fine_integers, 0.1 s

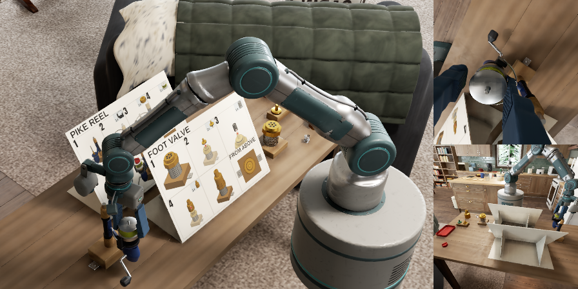R 402 519 181, 4 3 -100, 93 37 5, 60. Base. Camera -522 1134 1410, 52 -55 -66, -70 -71 3
40181,51909,18064,17537,25876,770,5994,0,0,0

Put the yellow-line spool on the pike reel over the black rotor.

40273,51975,18808,17521,25841,809,6196,-1,-3,0
